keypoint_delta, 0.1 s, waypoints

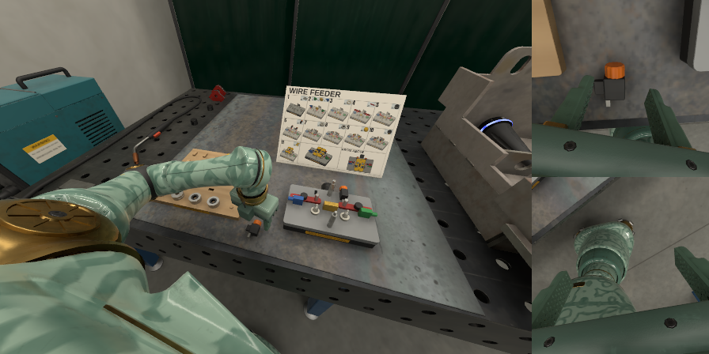R 306 160 15, 0 100 0, 82 0 -57, 110. L -25 435 274, 4 100 7, 85 0 -52, 56. Base. Head 35 44. Camera 493, 0 70 72, 100 0 0

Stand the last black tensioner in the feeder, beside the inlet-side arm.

R500501500499499499499500499 L512500496483505529466492486 B500500500 E499500
